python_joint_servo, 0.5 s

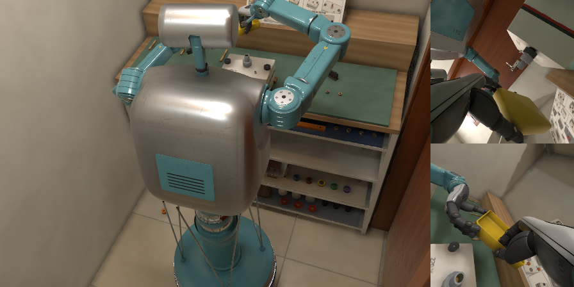R joints 107 23 -86 92 75 -53 30, 581 23 1053, 13 13 -98, 70 69 19, 0, tips 15 40 124, 21 53 125, 5 53 125. L joints 44 36 -29 89 -38 58 4, 567 109 1044, 69 -68 23, 71 70 -6, 96, tips 14 9 124, 21 -106 123, 4 -104 126. Torso joints 254. Base. Camera -765 -413 1984, 60 29 -74, 32 -94 -10
right.servo_j([1.872, 0.407, -1.505, 1.600, 1.305, -0.932, 0.531])
right.gripper.move(0.000)
right.move_thumb(0.015, 0.040, 0.124)
right.move_index(0.021, 0.053, 0.125)
right.move_middle(0.005, 0.053, 0.125)
left.servo_j([0.770, 0.630, -0.500, 1.562, -0.665, 1.005, 0.069])
left.gripper.move(0.096)
left.move_thumb(0.014, 0.009, 0.124)
left.move_index(0.021, -0.106, 0.123)
left.move_middle(0.004, -0.104, 0.126)
torso.move(0.254)
base.move(0.000, 0.000, 0.000)

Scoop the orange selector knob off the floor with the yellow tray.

right.servo_j([1.872, 0.407, -1.504, 1.601, 1.304, -0.931, 0.532])
right.gripper.move(0.014)
right.move_thumb(0.015, 0.029, 0.123)
right.move_index(0.021, 0.063, 0.125)
right.move_middle(0.005, 0.064, 0.125)
left.servo_j([0.770, 0.628, -0.500, 1.561, -0.665, 1.005, 0.068])
left.gripper.move(0.083)
left.move_thumb(0.015, -0.019, 0.127)
left.move_index(0.020, -0.090, 0.127)
left.move_middle(0.004, -0.091, 0.126)
